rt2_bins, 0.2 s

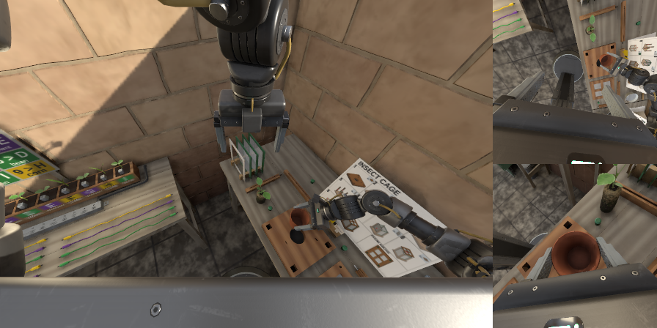R 377 -218 137, 10 66 -74, 99 -14 0, 79. L 387 -9 562, 0 0 -100, 0 -100 0, 110. Base. Head 0 52. Camera 125 0 829, 62 0 -79, 0 -100 0

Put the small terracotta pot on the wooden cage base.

0 106 123 119 127 127 141 103 128 128 128 128 128 128 0 128 128 128 128 128
